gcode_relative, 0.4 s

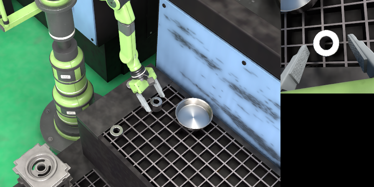R 500 84 31, 57 9 -82, 16 -99 0, 82. Camera 1279 -724 1575, -44 41 -80, 67 74 1

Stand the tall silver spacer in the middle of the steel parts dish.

G91 G1 X2.2 Y0.4 Z-4.0 A0.0 B0.0 C0.0 S28.6
